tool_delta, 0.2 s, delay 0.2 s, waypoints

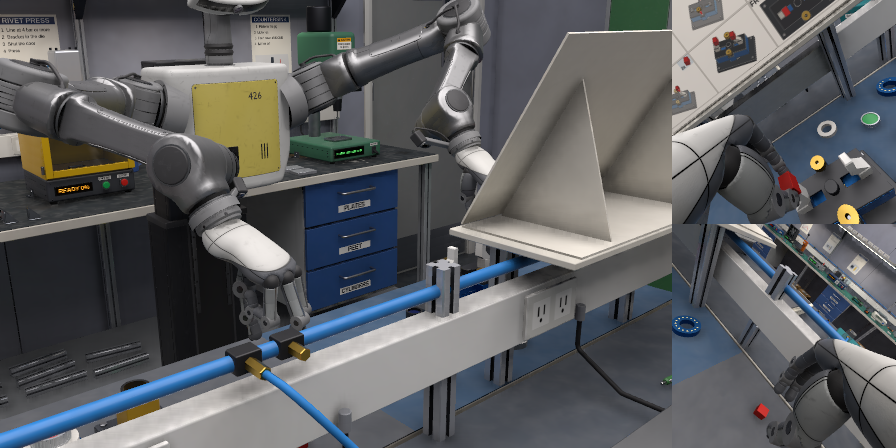R -87 359 770, 0 100 0, 84 0 -54, 32, tips 15 26 134, 26 75 136, 7 75 136, -11 43 71. L 264 353 1195, -1 100 -1, -64 0 77, 7, tips 16 -34 134, 17 -65 135, 7 -49 68, -11 -47 60. Camera 501, 0 27 96, 100 2 0

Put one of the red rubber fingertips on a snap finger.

R500500500500500500501t500500500m499501500r500500500 L500501506500499500493t504465485i507533483m500500500r500501500
